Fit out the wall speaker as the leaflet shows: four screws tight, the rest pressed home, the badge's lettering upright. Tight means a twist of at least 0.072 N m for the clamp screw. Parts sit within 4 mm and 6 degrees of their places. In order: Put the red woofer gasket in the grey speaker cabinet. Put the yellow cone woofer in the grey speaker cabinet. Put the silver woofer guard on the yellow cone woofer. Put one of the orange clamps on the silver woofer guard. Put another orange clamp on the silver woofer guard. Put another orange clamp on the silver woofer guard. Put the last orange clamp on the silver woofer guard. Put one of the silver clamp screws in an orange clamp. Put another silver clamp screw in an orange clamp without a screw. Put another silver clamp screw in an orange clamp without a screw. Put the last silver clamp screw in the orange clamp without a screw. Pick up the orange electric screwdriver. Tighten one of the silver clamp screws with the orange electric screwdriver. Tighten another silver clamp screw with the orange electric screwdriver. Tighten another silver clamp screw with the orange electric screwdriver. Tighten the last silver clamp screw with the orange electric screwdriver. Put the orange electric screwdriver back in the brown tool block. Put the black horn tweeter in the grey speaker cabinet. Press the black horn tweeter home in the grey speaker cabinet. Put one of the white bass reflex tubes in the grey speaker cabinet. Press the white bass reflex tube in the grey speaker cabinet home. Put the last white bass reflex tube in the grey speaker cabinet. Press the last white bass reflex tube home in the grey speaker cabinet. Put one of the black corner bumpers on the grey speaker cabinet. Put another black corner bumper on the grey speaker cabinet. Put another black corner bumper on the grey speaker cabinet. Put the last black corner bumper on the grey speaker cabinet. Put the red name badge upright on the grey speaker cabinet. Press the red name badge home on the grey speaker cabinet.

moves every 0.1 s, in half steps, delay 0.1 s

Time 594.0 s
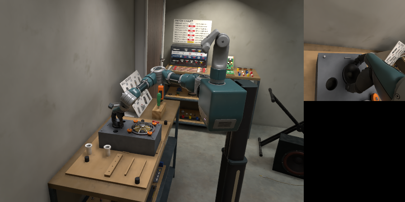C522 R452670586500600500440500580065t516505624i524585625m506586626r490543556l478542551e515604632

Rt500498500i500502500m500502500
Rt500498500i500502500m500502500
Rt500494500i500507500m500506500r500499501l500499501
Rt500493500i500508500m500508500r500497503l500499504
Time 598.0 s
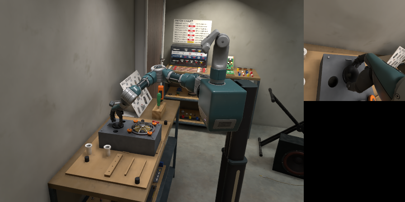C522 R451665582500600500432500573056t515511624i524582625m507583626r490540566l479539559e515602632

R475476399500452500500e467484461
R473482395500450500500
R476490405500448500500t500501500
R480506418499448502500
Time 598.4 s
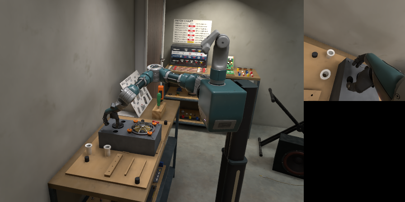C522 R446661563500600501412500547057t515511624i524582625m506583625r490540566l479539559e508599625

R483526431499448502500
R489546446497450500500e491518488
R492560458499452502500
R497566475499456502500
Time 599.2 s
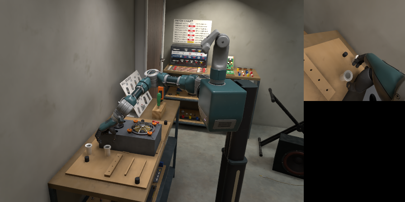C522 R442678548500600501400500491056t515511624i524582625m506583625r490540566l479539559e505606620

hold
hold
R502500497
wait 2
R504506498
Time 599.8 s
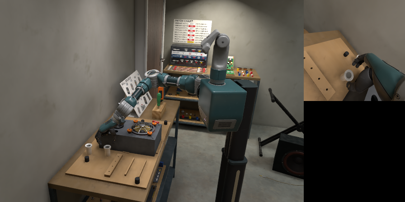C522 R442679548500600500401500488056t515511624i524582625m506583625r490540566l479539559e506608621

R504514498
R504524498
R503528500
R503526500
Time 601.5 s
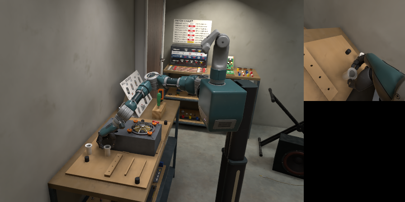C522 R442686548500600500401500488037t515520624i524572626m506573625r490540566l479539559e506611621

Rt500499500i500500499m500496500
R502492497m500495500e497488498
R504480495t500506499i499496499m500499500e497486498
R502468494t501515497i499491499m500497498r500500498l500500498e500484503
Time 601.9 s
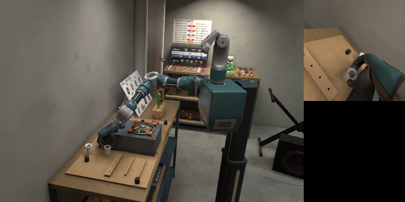C522 R442685548500600500401500488036t515518625i524570625m506568625r490540566l479539559e505609620

R501466496t501516497m500497498r500500497l501500497e500484503
R501474498t501516497i499491498m500495498e500486503
Rt502516497m500494498r500500497l501501497e502494504
Ri499490498r500500497
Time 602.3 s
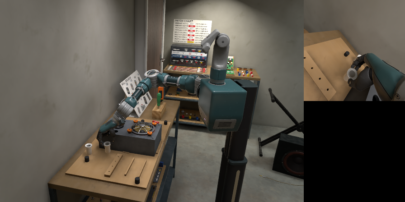C522 R442680548500600500401500488033t515522624i524569626m506569625r490540563l479539557e506607621

R502498497l500500498
Rr500500497l500500498
R502496497
R503484500r500501497l500501498
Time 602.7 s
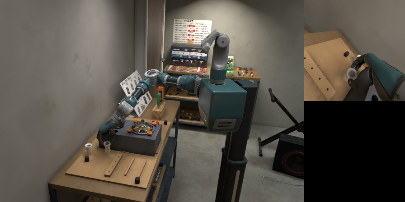C522 R442679548500600500401500488032t515522624i525569626m506569625r490540560l479540554e506607621

R503466500497500500500
R503436502494500501500
R502414507493500499500r500501499l500501498
R510404523493500499500
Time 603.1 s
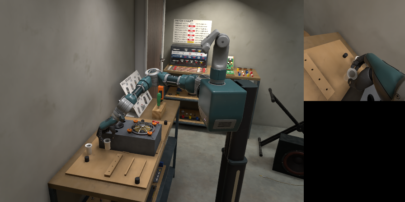C522 R442673548500600498401500488032t515522624i525569626m506569625r490541557l479541552e507605623

R521412545492500501500e545464553
R534434570492500501500r499501499e562474567
R540458585492500501500t503517496i498490497e575486572
R536482577493500499500t503518496i498489497m500493498r499501499
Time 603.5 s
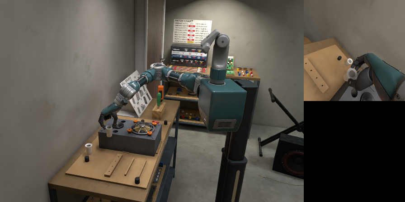C522 R445656556499600493401498488032t515522624i525569626m506569625r490542557l478542551e515598633

R527496559496500499500
R515508532496500499500
R507518513
R503514502
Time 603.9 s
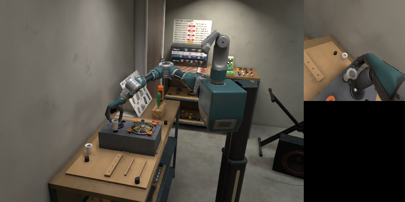C522 R451654569499599488401498489032t515522624i524569626m506569625r490542556l478542551e527598643

hold
hold
R504498498
hold
hold
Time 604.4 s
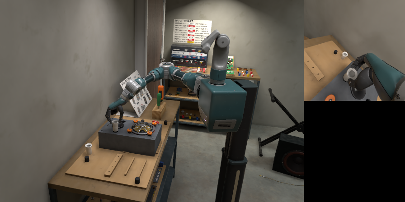C522 R451656569499599488401498489032t515522624i524569626m506569625r490543556l478542551e528599643

R501504498
R501510498
R501512498
R501510498
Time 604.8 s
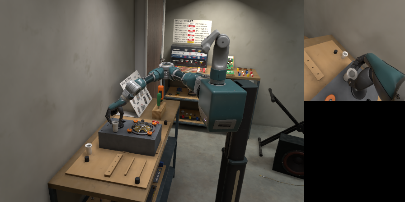C522 R451658570499599488401498489032t515522624i524569626m506569625r490543556l478542551e528599643

hold
R504502498
hold
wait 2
R502510497
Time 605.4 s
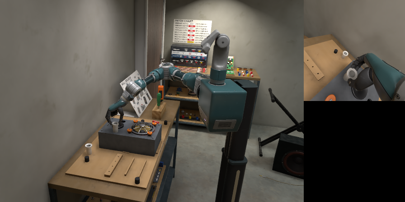C522 R451659570499599488401498489032t515522624i524569626m506569625r490543556l478542551e528600643

R502524497
R501538498
R501540498
R502536497
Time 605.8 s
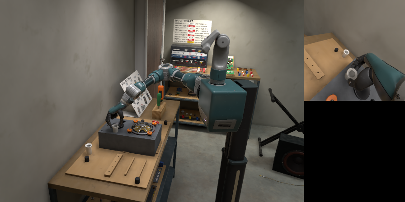C522 R451664570499599488401498489032t515522624i524569626m506569625r490543556l478542551e527602643

R502528497t502513498i498491498m500496499
Rt500505499i499497499m500499499
R502504497t500499500i500501500m500501500
Rt500499500
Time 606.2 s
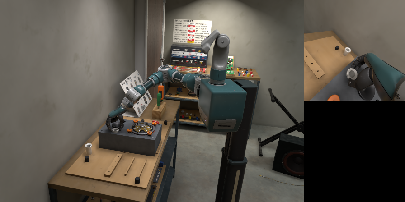C522 R451669570499599488401498489033t515521624i524569626m506569625r490543556l478542551e526604642

Rt500498500i500502500m500502500
Rt500498500i500502500m500503500
Rt500495500i500508500m500506500r500499501l500499501
Rt500493500i500510500m500509500r501497503
Rt500495500i500508500r500498506l500499504
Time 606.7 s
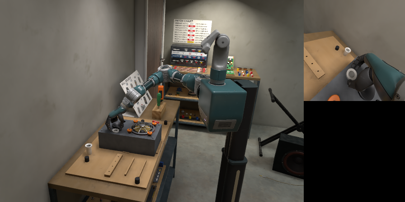C522 R451669569499599488401498489040t515518625i524573626m506573625r490542556l478542551e526604642

Rt500498500l501499504
Rr500500503l501499506
Rr500500502
R503498500r500500502l500499504
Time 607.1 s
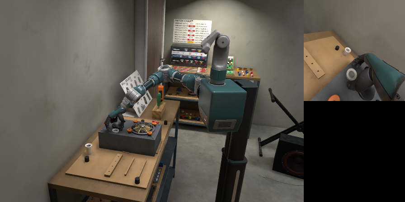C522 R451669569499599488401498489052t515513625i524581626m506580625r490540562l478540555e526604642

R503490500i499500500r500500502l500500502
R504480498503500500500r500500502
R502480494510500500500r500500502
R501486493518500499500r500500502e477484484
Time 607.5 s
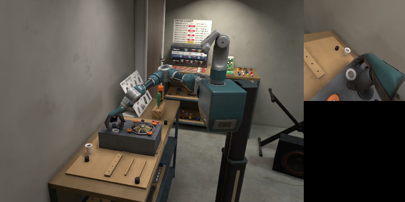C522 R451668570499599488401498489052t515513625i524581626m506580625r490540564l478539559e527603642

R501492493518500499500
R501494496513500500500
R504498498
R504498498503500500500
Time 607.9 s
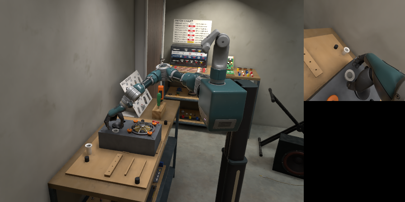C522 R451666569500600499401500488052t515513625i523581626m506580625r490540566l478539559e523601640

hold
Rt500503500i500497500m500498501
Rt500508500i500492500m500492501
Rt500512500i500488500m500488500
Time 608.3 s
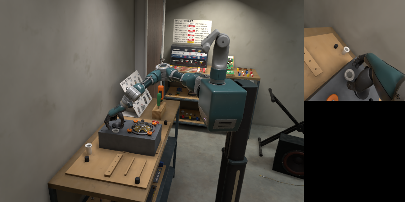C522 R451666569500600500401500488052t515513625i523580626m506580625r490540566l478539559e523601639

R503500500t500511500i500487500m500487500
Rt500511500i500489500m500489500
Rt500504500m500495500
Rt500504500m500496500
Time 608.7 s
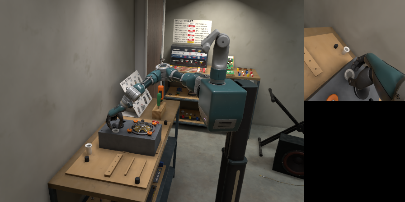C522 R451666569500600500401500488025t515526625i523566626m506566626r490540566l478539559e523601639

Rt500502499i500498499m500498499
Rt500508498i500495499m500495498r500500498l501500499
R501504498t500501500i500499500m500499500r500501500l501500500
R501510498t500505499i500498499m500498499r500500499
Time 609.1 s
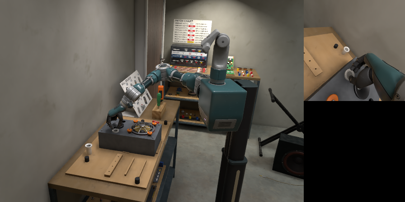C522 R451666569500600500401500488013t515533624i523560625m506561624r490540565l479539559e523601639

R501516498t500498501i500502500m500502501r500500501
R502514497
R502508497
R502506497i501503501
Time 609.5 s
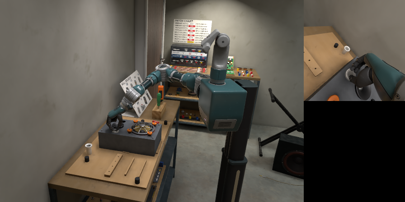C522 R451668569500600500401500489012t515533624i523560624m506560624r490540566l479539559e522602639

Rm501503501
Rt500497501i501504502
Ri501505502m501504502
hold
Ri501506502
R504508498i501507502m500504502
R504512498t499497501
Ri501508502
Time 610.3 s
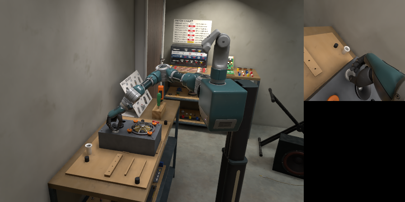C522 R451668569499600500401499488013t515532624i523559625m506561625r490540566l479539559e522602639

Rt499496500i501509502
Rm500505502
Rt499495500i501509502
Ri502510502
hold
Ri502511502
R503510500t500492501i502514502m500509502
R501500498501502498500t500485501i501521501m500516502
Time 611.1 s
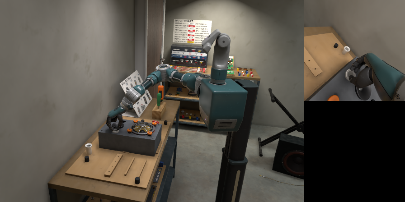C522 R451668569499600500401499488014t515532624i524561625m506561625r490540566l479539559e522602639

R497486495t500477500i501528500m500523501
R486474486501504498500t500470499i499515499m500526499
R467466477500508500500t500485499i499503499m500510498
R442482464500510500500t500498500i499496500m500500499e452488454
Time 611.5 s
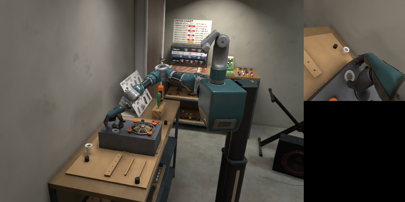C522 R449666569500600500401500490058t515512624i525586625m506583626r490540566l479539559e521601638

R421504455500510500500t500506501m500494500
R407520450500508500500
R403524449500508500500t500503500
R407528450500510503500
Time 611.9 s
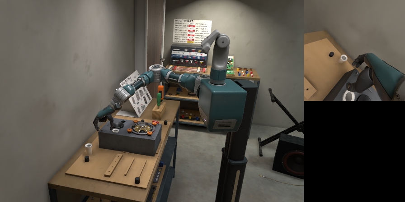C522 R434665561501600500400501497058t515510624i524582625m506583625r490540566l479539559e510601626

R418534453500510503500e450524415
R442546464500510503500e461522426
R462550477500508503500e477526449
R483544492
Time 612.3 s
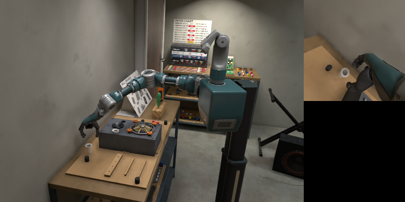C522 R417672552501600500400501503056t515511624i524582625m506582625r490540566l479539559e499605610

R494530498
R501512498500502500500
R504504498500502500500
hold
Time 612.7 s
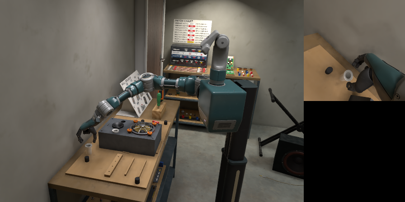C522 R414679551500600500400500505056t515511624i524582625m506582625r490540566l479539559e498609606

hold
hold
R504508498
R504516498
R505526497
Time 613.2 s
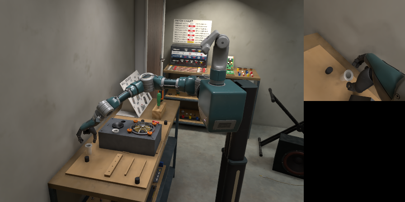C522 R415680551500600500400500506056t515511624i524582625m506582625r490540566l479539559e498609606

R504528498
R505524497
R502516497
hold
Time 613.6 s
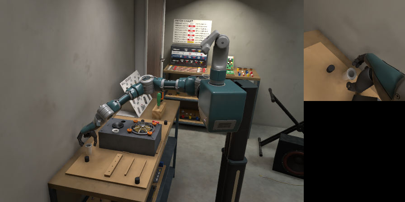C522 R415685551500600500400500506056t515511624i524582625m506582625r490540566l479539559e498612605

hold
hold
Rt500505500i500495500m500495500
hold
Ri500495500m500495500
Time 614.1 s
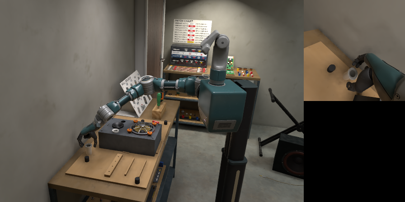C522 R415686551500600500400500506055t515512624i524582625m506582625r490540566l479539559e497613605

Rt500504500i500495500m500495500
Rt500504500i500495500m500495500
Rt500504500i500495500m500495500
Rt500504500i500495500m500495500
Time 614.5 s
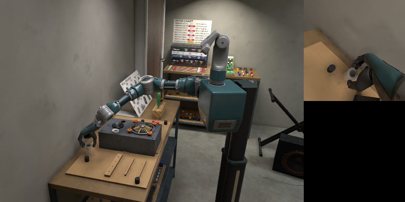C522 R415686551500600500400500506042t515517624i524575626m506575625r490540566l479539559e497613605

Rt500504500i500495500m500495500
Rt500504500i500495500m500495500
Rt499500500i500499500m501500500
Rt500508499i500496499m500497499r500500499
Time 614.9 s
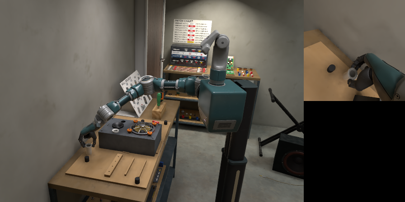C522 R415686551500600500400500506035t515520624i524570626m506570625r490540566l479539559e497613605

Rt501517497i499493498m500494498r500500497l500500497
Rt502523494i499489497m499490496
Rr500500497
R504490498t503522494i498487497m500489496r500500497l500500498
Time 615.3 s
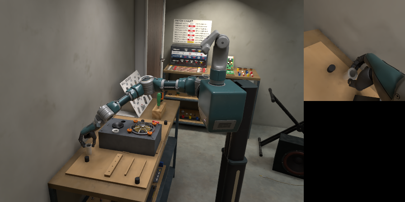C522 R415686551500600500400500506033t515522624i524570625m506569625r490540564l479540557e497613605

R504476498i498487497m500489497l501501498
R501466498r500500497l501501498
R501466498r500500497l500501498
R501476498
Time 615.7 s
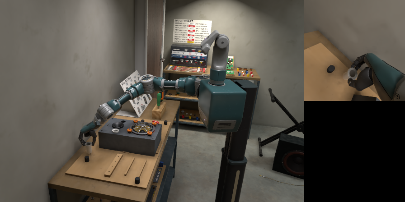C522 R415683551500600500400500506032t515522624i524569626m506568625r490540561l479540555e498611606

R501486498r500501497l500500498
hold
Rl500501498
hold
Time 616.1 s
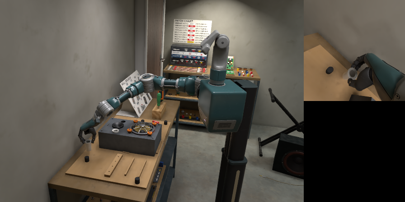C522 R415679551500600500400500506032t515522624i524569626m506568625r490541557l479541552e498610606

R504496498r499501499
R503486500e500488500
R504468501
R508438506r500502499
R518414516
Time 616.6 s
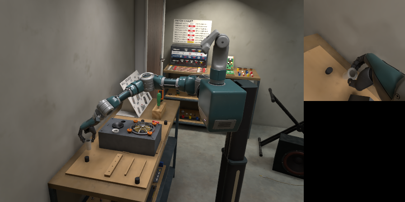C522 R415677551500600500400500506032t515522624i524569626m506568625r490541556l478542551e498607607

R531402532
R547408550e534452563
R558426566
R565444576
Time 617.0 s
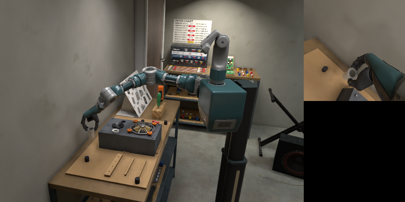C522 R420659557500600500400500506032t515522624i524569626m506568625r490543556l478542551e502599616

R570464583
R572472583
R574476584
R577476584e584496571
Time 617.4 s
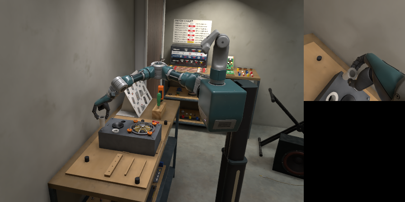C522 R433651573499600500400499506032t515522624i524569626m506568625r490543556l478542551e516596633

R577476586e592496567
R576478585
R572494580
R562514570
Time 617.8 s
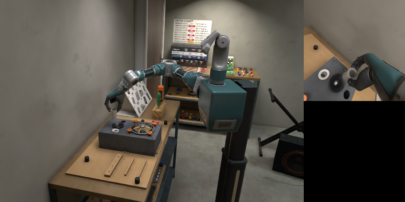C522 R448646591499600500400499506032t516522624i524569626m506568625r490543556l478542551e534596647

R546542549
R526556528
R514552508
R504534501
